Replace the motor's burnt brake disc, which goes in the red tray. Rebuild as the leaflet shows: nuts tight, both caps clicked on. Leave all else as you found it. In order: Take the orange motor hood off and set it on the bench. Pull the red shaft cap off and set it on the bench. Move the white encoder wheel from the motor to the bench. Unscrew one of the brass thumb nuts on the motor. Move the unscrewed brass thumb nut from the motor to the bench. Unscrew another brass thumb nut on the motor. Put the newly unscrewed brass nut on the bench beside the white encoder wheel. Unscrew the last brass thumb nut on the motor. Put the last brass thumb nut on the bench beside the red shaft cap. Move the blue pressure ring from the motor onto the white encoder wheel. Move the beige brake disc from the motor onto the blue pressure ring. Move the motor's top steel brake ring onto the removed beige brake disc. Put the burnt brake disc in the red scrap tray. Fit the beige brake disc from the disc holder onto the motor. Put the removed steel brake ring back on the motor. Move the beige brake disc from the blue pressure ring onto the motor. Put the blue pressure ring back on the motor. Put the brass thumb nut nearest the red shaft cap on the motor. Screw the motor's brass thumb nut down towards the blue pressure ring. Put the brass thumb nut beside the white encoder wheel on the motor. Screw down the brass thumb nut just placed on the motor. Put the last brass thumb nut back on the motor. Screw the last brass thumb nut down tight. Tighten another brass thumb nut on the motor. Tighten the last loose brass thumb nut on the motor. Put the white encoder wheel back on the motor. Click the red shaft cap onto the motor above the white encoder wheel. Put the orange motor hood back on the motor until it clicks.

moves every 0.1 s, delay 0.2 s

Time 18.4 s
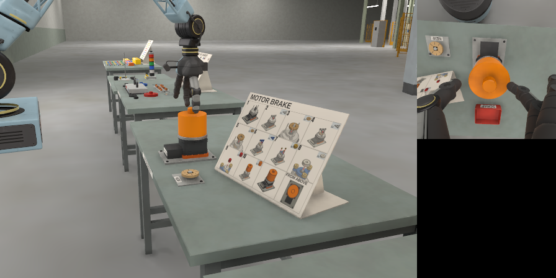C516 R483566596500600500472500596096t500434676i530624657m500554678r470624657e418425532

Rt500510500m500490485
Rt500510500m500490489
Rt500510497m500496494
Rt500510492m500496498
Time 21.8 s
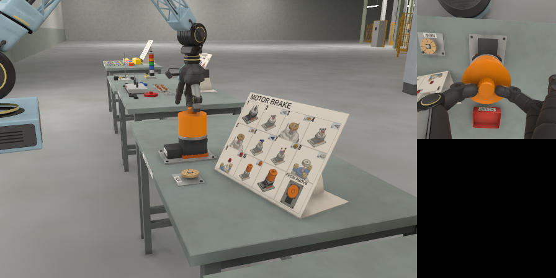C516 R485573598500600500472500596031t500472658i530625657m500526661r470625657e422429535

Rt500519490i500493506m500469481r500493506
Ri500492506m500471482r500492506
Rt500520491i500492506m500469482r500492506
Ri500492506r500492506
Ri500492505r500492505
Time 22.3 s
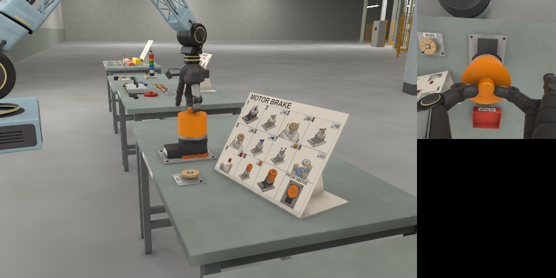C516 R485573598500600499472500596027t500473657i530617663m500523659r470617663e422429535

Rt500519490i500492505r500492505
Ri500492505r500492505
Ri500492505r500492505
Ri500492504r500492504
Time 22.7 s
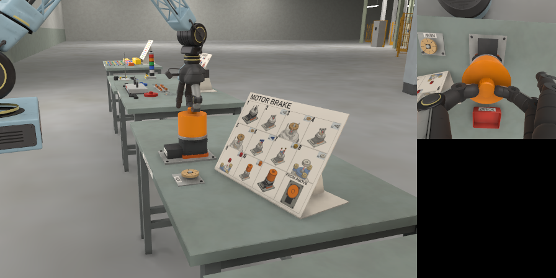C516 R485573598500600500472500596026t500474657i530606671m500524660r470606671e422429535

R500498500
R500495500
R500493500i500497501r500497501
R500490500
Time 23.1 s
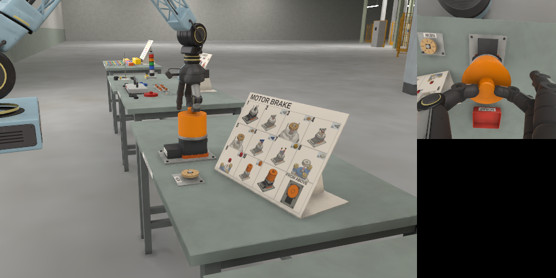C516 R485573598500600500472500596026t500474657i530598675m500524660r470598675e422429535

R500483500
R500475501
R500465501
R500461501
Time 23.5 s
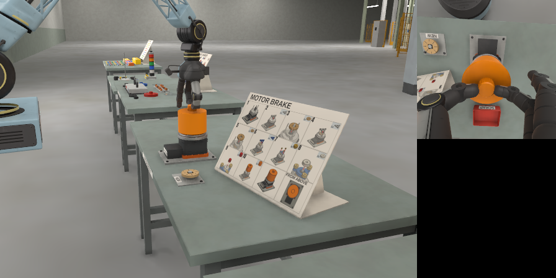C516 R485569598500600500472500596026t500474657i530595676m500523660r470595676e420428534

R501465501
R500473501
R500485500
hold
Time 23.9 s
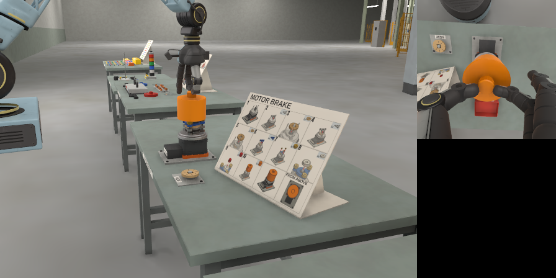C516 R485555598500600500472500596026t500474658i530595676m500523660r470595676e415423530

hold
hold
R495493511
R489488524
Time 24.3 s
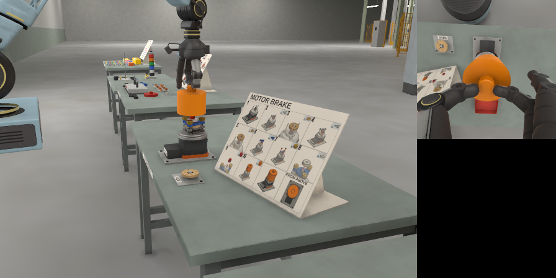C516 R485551598500600500472500596026t500474658i530595676m500523660r470595676e414422529

R482492544
R477501558
R475510566
R476514566
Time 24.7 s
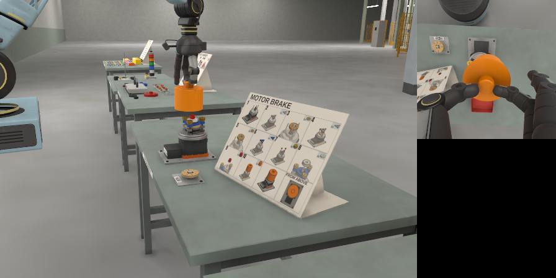C516 R481548608500600500472500596025t500474658i530595676m500523660r470595676e413423533

R477517564
R477519564
R476520565
R475521565
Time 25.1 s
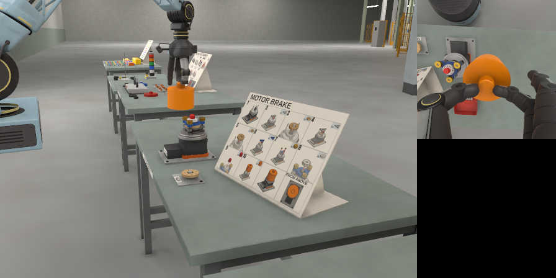C516 R472553635500600499472501596025t500474658i530595676m500522660r470595676e415432549

R475524565
R475528564
R477532561
R480534557
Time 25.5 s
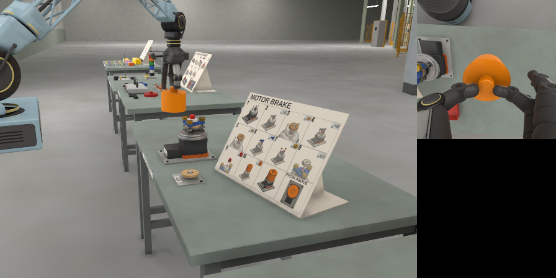C516 R462562662500600499472501596025t500474658i530595676m500522660r470595676e415446568

R482539552
R484543546
R489544533
R494538520
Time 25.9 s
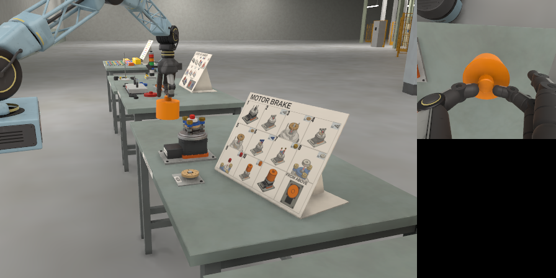C516 R454576686499600498472501596025t500473659i530595676m500522660r470595676e413466586

R499528508
R501518502
R502509499
hold
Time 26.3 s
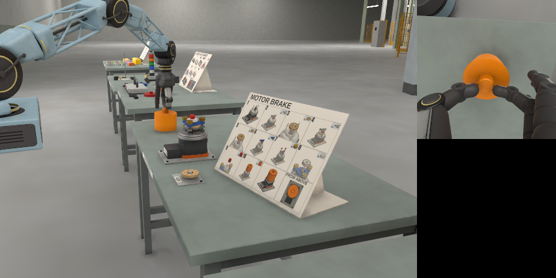C516 R450593696500600499472501596025t500473658i530595676m500522660r470595676e412483595

R501505499
hold
Rt500515492m500476487
Rt500505497m500491496
Rt500499500m500500501
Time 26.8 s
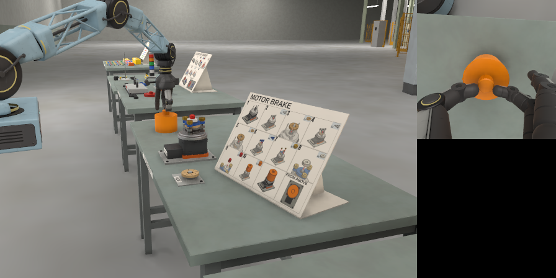C516 R450593696500600500472500596025t500473658i530595676m500522660r470595676e412483595

Rm500501500
Rt500499500
Rt500498500m500502500
Rt500496500m500504500
R501500499t500494500i500510495m500509500r500510495
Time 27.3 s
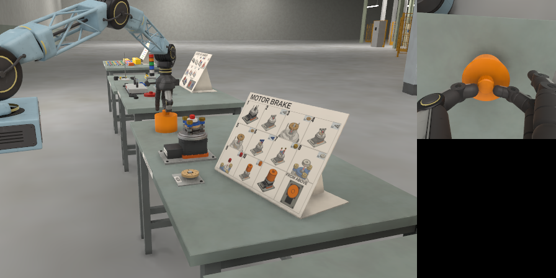C516 R450594696500600500472500596027t500472658i530595676m500523660r470595676e412483595

Ri500519489m500509500r500519489
Rt500497500i500520488m500505500r500520488
Rt500499500i500518488m500501500r500518488
R500496499t500506500i500514489m500497500r500514489
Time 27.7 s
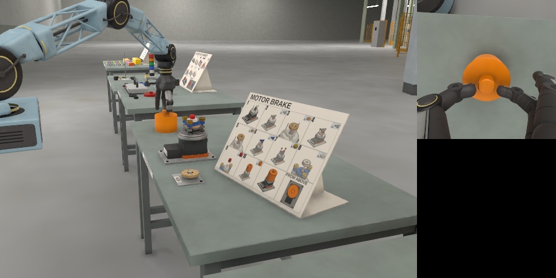C516 R451594696500600500472500596040t500467658i530607670m500531660r470607670e412483595

R500486498t500507500i500509493m500495500r500509493
R502476492m500495500
R508471475m500495500
R516473455m500495500
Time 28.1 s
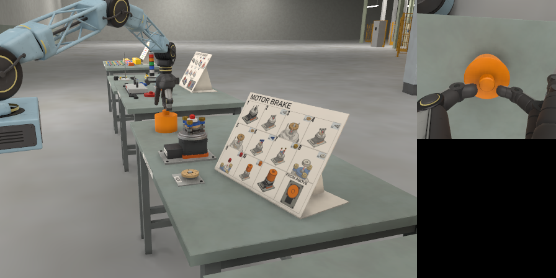C516 R451591695500600500472500596033t500472657i530624657m500528660r470624657e412481594

R522476440t500502500
R525481433t500498500m500499500e510449458
R526485432t500505498i500498502m500490496r500498502
R526487432t500501500i500500499m500499500r500500499
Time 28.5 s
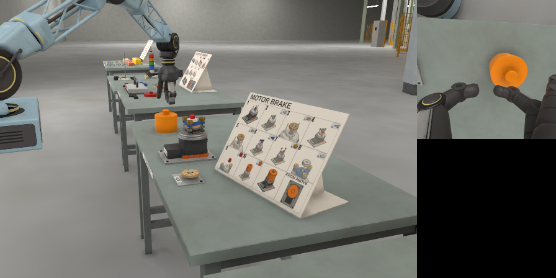C516 R457581676500600500471500596026t500474658i530625657m500523660r470625657e415463583

R527489432t500503499i500499500m500496498r500499500
R527490432t500500501i500501499m500504502r500501499
R526492432i500503497r500503497
R525493432i500503497r500503497
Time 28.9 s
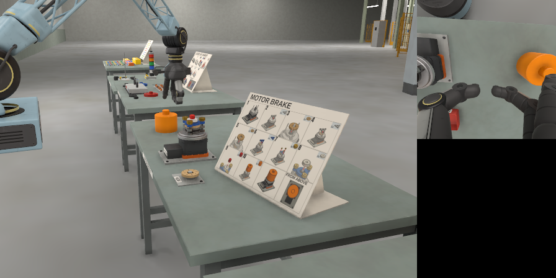C516 R467576648500600501471500596020t500476657i530620661m500519658r470620661e418446565

R524495432i500505496r500505496
R523496434i500503497r500503497
R522497438
R520498446i500505496r500505496
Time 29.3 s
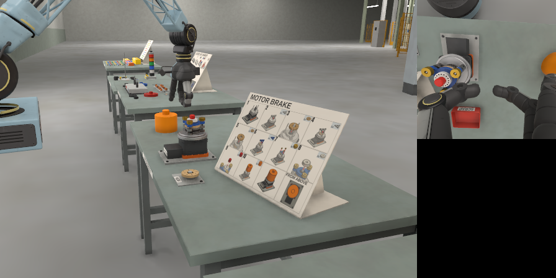C516 R477573620500600500471500596023t500475658i530621660m500522660r470621660e421435548

R515500460i500505496r500505496
R509501475
R504502488
Rr500501499
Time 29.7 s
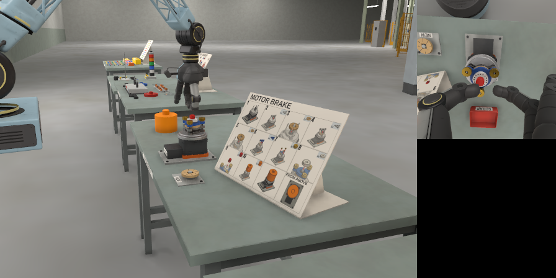C516 R484573599500600500471500596023t500475658i530624658m500522660r470624658e423429534

hold
hold
R500509499
R501516498
